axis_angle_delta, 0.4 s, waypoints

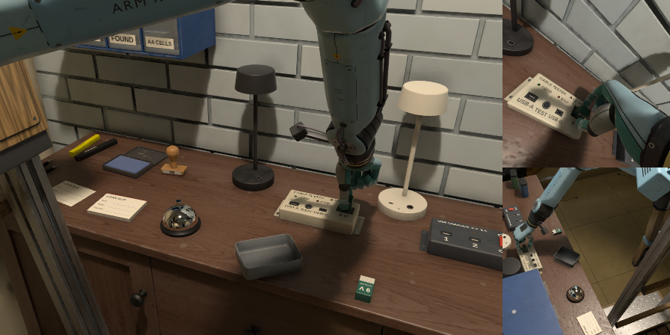R 513 582 860, 0 0 -100, 0 100 0, 16, tips 15 25 124, 15 69 126, 6 43 74, -10 40 66, -21 39 60. Camera 625 -207 1347, -33 81 -48, 92 38 0

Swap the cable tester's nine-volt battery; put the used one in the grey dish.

position: 0.0 0.0 -0.7; rotation: 0.96 0.26 -0.14 0.1; gripper: 0.6; thumb: 0.0 0.7 0.0; index: 0.0 -0.9 -0.1; middle: 0.0 0.0 0.0; ring: 0.0 0.0 0.0; little: 0.0 0.0 0.0
